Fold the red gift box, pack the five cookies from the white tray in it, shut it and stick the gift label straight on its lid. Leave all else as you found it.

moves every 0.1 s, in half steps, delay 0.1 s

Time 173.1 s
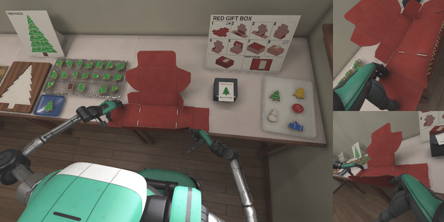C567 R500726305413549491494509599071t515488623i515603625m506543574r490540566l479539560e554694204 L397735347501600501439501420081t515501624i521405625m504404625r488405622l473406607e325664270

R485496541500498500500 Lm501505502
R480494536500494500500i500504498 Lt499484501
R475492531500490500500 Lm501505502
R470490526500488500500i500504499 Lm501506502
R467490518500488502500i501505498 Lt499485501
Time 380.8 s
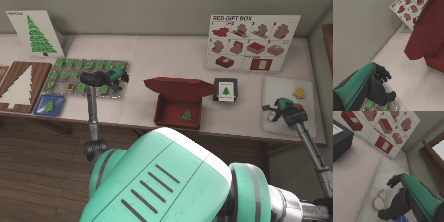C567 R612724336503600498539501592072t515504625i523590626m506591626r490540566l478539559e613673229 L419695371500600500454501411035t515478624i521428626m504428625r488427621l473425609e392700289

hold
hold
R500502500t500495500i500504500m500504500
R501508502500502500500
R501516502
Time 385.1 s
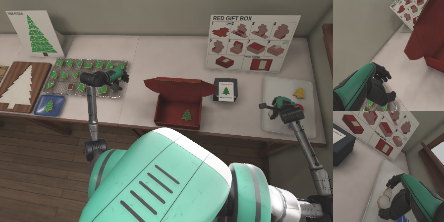C567 R605718337504600498539500592065t515506625i524585626m506586625r490543556l478542551e612677233 L419695371500600500454500411035t515478624i521428626m504428625r488427621l473425609e392700289

R424458503500492500500
R422470504498492501500
R422480504498494501500
R422488501501494502500
R422492501501494502500
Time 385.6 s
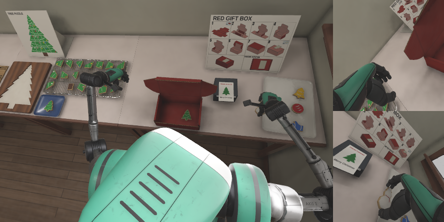C567 R585710338504600498533500594065t515506625i524584626m506586625r490543556l478542551e614673241 L419695371500600500454500411035t515478624i521428626m504428625r488427621l473425609e392700289

R420492501500492503500
R418492502498492501500
R418494499500492500500e477542551
R419494497500492500500
R419498497500494500500
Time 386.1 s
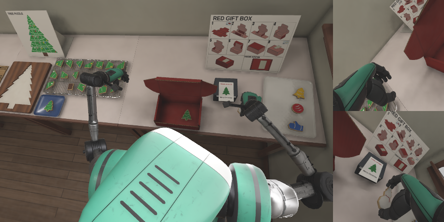C567 R563708338504600498527500596065t515506625i524584626m506586625r490543556l478542551e608684254 L419695371500600500454500411035t515478624i521428626m504428625r488427621l473425609e392700289

R418500495501492502500e466536552
R419500494501492502500
R424500493500492500500
R425502495500492500500
R423502496500492500500
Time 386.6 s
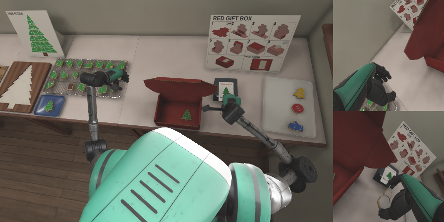C567 R542708337504600499520500598065t515506625i524584626m506586625r490543556l478542551e598694267 L419695371500600500454500411035t515478624i521428626m504428625r488427621l473425609e392700289

R420500498503494500500
R420498501504496499500
R419498504504496499500
R419498504506496501500
R420498505
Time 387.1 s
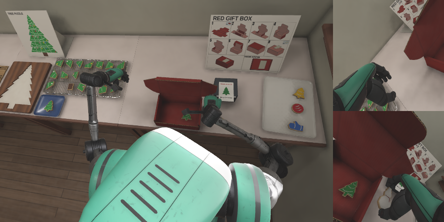C567 R523708337505600502516497599064t515506625i524584626m506586625r490543556l478542551e586699278 L419695371500600500454500411035t515478624i521428626m504428625r488427621l473425609e392700289

R417498508503498500500e434502549
R408500512
R408502512
R415504512
R429508511e444492528
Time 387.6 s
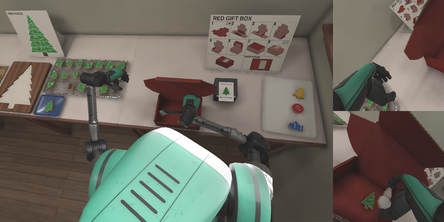C567 R498708340505600504515495599064t515506625i524584626m506586625r490543556l478542551e563700292 L419695372500600500454500411035t515478624i521428626m504428625r488427621l473425609e392700289

R444516508498500501500e465482527
R460538506494500502500
R473566504492500503500e491510494
R483580500494500502500
R493578497
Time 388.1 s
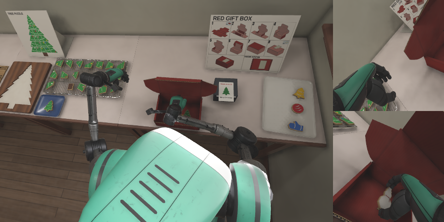C567 R486719342504600500515500599064t515506625i524584626m506586625r490543556l478542551e557701294 L419695371500600500454500411035t515478624i521428626m504428625r488427621l473425609e392700289

R499564498
R500546500
R500528500
R503516500
R502510499
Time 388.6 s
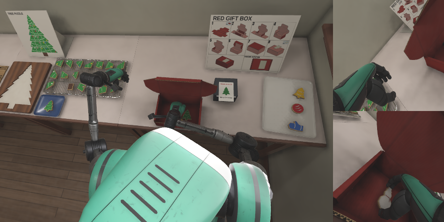C567 R485732342504600499515500599064t515506625i524584626m506586625r490543556l478542551e559704290 L419695371500600500454501411035t515478624i521428626m504428625r488427621l473425609e392700289

R500508500
R500506500
R499504498
R499504498
hold
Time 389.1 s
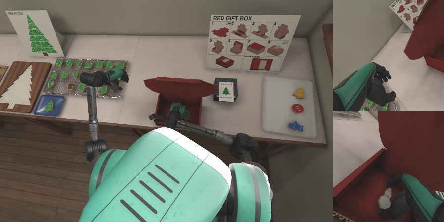C567 R485734342504600499515500599064t515506625i524584626m506586625r490543556l478542551e559704289 L419695371500600500454501411035t515478624i521428626m504428625r488427621l473425609e392700289

R500500500t501509500i498499500m501494499
hold
Rt501508500
Rt500504500i500499500m500497500
Rt499500500i501500500m499500500
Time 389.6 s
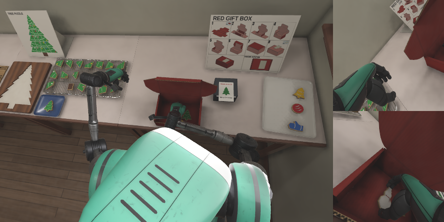C567 R485734342504600499515500599065t516506625i523584625m506586625r490543556l478542551e559704289 L419695371500600500454501411035t515478624i521428626m504428625r488427621l473425609e392700289

Rt499499500i501501500m500501500
Rt500498500i500502500m500502500
Rt500498500i500503500m500502500
Rt500497500i500505500m500503500
Rt500495500i500510500m500506500r500499502l500499501
Rt500497500i500511500r500498506l501498505
Rt500498500r500498504l500498504
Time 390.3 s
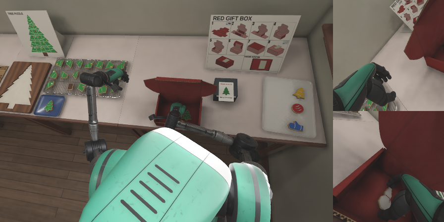C567 R485735342504600499515500599075t515501625i524590626m506591625r490543556l478542551e559704289 L419695371500600500454501411035t515478624i521428626m504428625r488427621l473425609e392700289

Ri500501500r500499506l501499506
R500488500i500497500r500499505
R499472498r500499505l501500504
R499446498r500500502l500500502e496482518
R502422499503500500500r500500501
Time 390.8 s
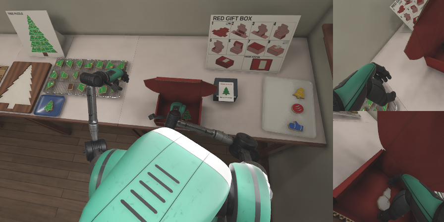C567 R485731341504600499515500599080t515499625i524594626m506594625r490540565l479539559e558703291 L419695371500600500454501411035t515478624i521428626m504428625r488427621l473425609e392700289

R510408497504500499500
R523406494506500498500e513462532
R543426494507500500500e540458525
R566460492504500499500
R582486488
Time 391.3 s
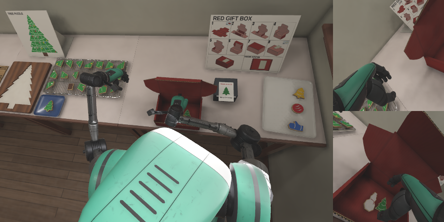C567 R491710341504600505515495599080t515499625i524594626m506594625r490540566l479539559e565695296 L419695371501600500454501411035t515478624i521428626m504428625r488427621l473425609e392700289

R594496484
R600498485e592490449
R601500487497502500500
R599502491
R597500492494504499500
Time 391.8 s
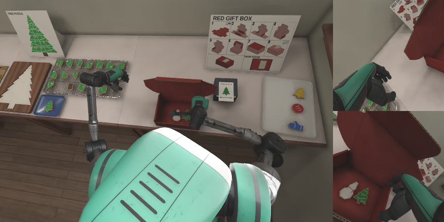C567 R517709337503600504515496599080t515499625i524594626m506594625r490540566l479539559e589693282 L419695371501600500454501411035t515478624i521428626m504428625r488427621l473425609e392700289

R597498495493506500500
R598498499494506502500e571458434
R598500503496508501500
R598498506497510500500
R597496512500512500500
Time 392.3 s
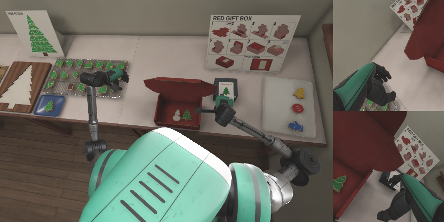C567 R543709336503600499521500598080t515499625i524594626m506594625r490540566l479539559e606682264 L419695371501600500454501411035t515478624i521428626m504428625r488427621l473425609e392700289

R595498516502512499500
R593502517500512497500
R593504520499510498500
R595504523499510498500
R593500524502510499500
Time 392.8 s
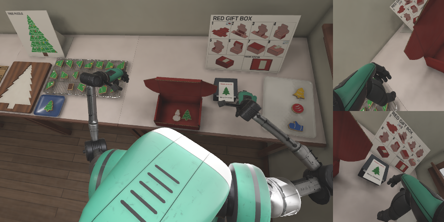C567 R568709341504600498530500595080t515499625i524594626m506594625r490540566l479539559e614670252 L419695371501600500454501411035t515478624i521428626m504428625r488427621l473425609e392700289

R592498525502510499500
R592500525500510497500
R593502527500510497500
R593502530500508497500
R592504533502508499500
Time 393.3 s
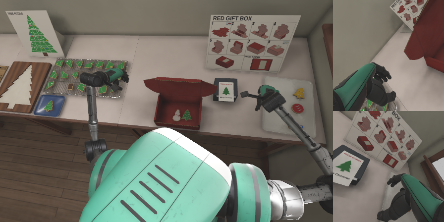C567 R593709348505600498539500592080t515499625i524594626m506594625r490540566l479539559e616665247 L419695371500600500454501411035t515478624i521428626m504428625r488427621l473425609e392700289

R592510535502508499500
R589518535500508497500
R586526534500508497500
R582532535502506499500
R579540535502506499500
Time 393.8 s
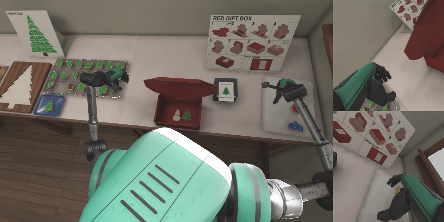C567 R617714357505600498545500589080t515499625i524594626m506594625r490540566l479539559e614670252 L419695371500600500454501411035t515478624i521428626m504428625r488427621l473425609e392700289

R580542529502506496500
R583538524502506496500
R586536520
R583538517
R570536512
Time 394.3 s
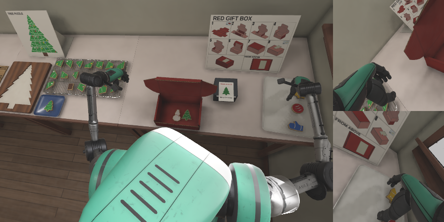C567 R637723363506600498549499587080t515499625i524594626m506594625r490540566l479539559e611675259 L419695371500600500454501411035t515478624i521428626m504428625r488427621l473425609e392700289

R551528510
R529514506
R510504503
hold
hold
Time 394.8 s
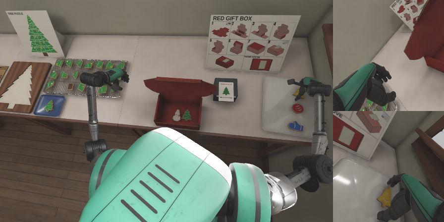C567 R649729366507600498549498587080t515499625i524594626m506594625r490540566l479539559e608678264 L419695371500600500454501411035t515478624i521428626m504428625r488427621l473425609e392700289

R500500500500502500500
R500500500
R501500502500500500500
R507498503
R512500503
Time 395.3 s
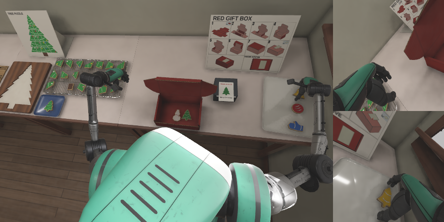C567 R649729366507600498549498587080t515499625i524594626m506594625r490540566l479539559e608678265 L419695371500600500454501411035t515478624i521428626m504428625r488427621l473425609e392700289

R516502506
R515506504501500502500
R511508502
R506510501
R503514500
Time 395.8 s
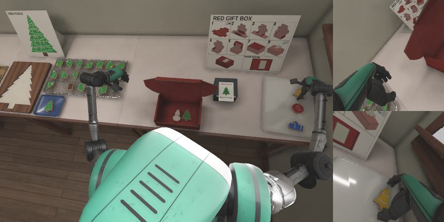C567 R653731367506600499549498587080t515499625i524594626m506594625r490540566l479539559e606678268 L419695371500600500454501411035t515478624i521428626m504428625r488427621l473425609e392700289

R502514499500500500500
R500512500
hold
hold
hold
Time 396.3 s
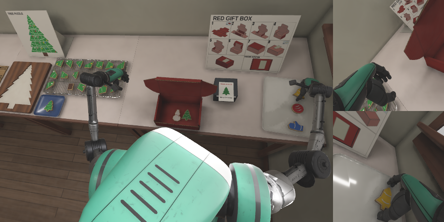C567 R653734367506600499549499587080t515499625i524594626m506594625r490540566l479539559e606679268 L419695371500600500454500411035t515478624i521428626m504428625r488427621l473425609e392700289

R502504499t500503500i500498500m500497500
R502506499t500508500i500492500m500491500
Rt500511500i500489500m500488500
Rt500512500i500489500m500488500
Rt500511500i500496500m500495500
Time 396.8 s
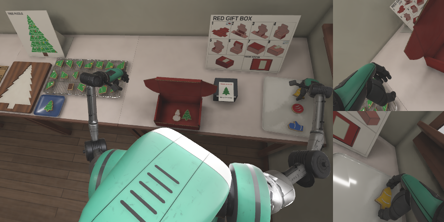C567 R653734367506600498549499587064t515506624i524585626m506584625r490540566l479539559e606679269 L419695371500600500454501411035t515478624i521428626m504428625r488427621l473425609e392700289

Rt500502500i500501500m501500500
Rt500507500i499499500m500499499r500500498l500500498
Rt501508500i499497500m500497499r500500497
R500498500t501509500i499495500m500495499l501500497
R500494500t501509500r500500497
R500490500r500500497l501501498
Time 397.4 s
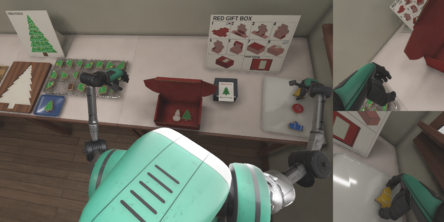C567 R653734367506600498549499587062t515507624i524585626m506584625r490540563l479539556e606679268 L419695371500600500454500411035t515478624i521428626m504428625r488427621l473425609e392700289

R499486498t500509500l500500498
R493480500r500500497l500500498
R473468497
R451460493r500501497l500501498
R437458488
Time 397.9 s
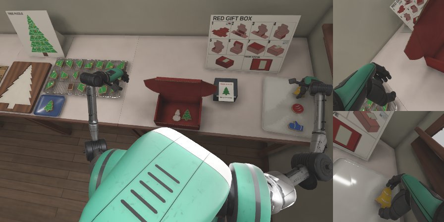C567 R647727366506600499549498587062t515507624i524585626m506584625r490540559l479540553e608678264 L419695372500600500454500411035t515478624i521428626m504428625r488427621l473425609e392700289

R432460487
R431464486498498501500r500501498l500501498e516480471
R429468487
R430470484500496503500
R430470481500494503500r500502499
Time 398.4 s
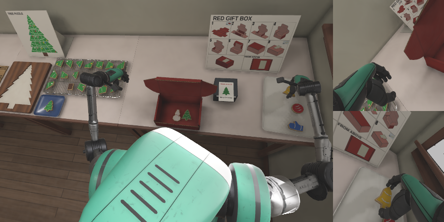C567 R629718363506600499547498588062t515507625i524585626m506584625r490542556l478541551e612673256 L419695372500600500454500411035t515478624i521428626m504428625r488427621l473425609e392700289

R431470476498494501500
R430472474498494501500
R429474472498492501500
R429476472498492501500
R429482472500494503500
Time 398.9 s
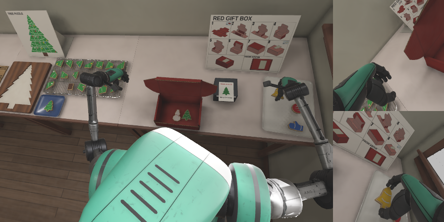C567 R611711356506600499542498591062t515507625i524585626m506584625r490543556l478542551e615668250 L419695371500600500454500411035t515478624i521428626m504428625r488427621l473425609e392700289

R429488472500494503500
R429494472498494501500
R430496474498494501500
R428496475498494501500
R427498474498494501500
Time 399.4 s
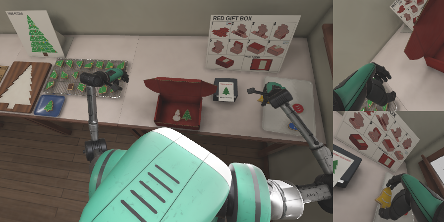C567 R592709349506600499537499593062t515507625i524585626m506584625r490543556l478542551e615667248 L419695371500600500454500411035t515478624i521428626m504428625r488427621l473425609e392700289

R424498473498494501500
R424496473500494500500
R425496475500494500500e493514515
R427498476498494501500
R426496479498494501500
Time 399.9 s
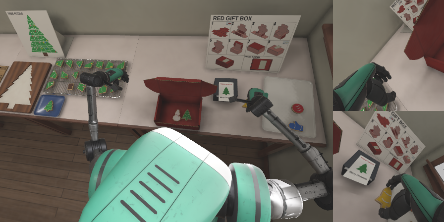C567 R572708342506600499532499595062t515507625i524585626m506584625r490543556l478542551e614670251 L419694371500600500454501411035t515478624i521428626m504428625r488427621l473425609e392700289

R424500480500494500500
R422498484500494500500
R422500487500492500500
R423498489500490500500
R423498491498490501500
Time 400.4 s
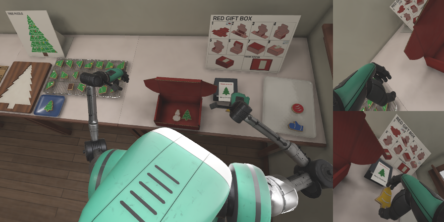C567 R551708338506600500526499597062t515507625i524585626m506584625r490543556l478542551e607682261 L419695371500600500454500411035t515478624i521428626m504428625r488427621l473425609e392700289

R422498494498490501500
R422500494500490500500
R425500495503490500500
R424500497504492499500e456524551
R424500500504494499500
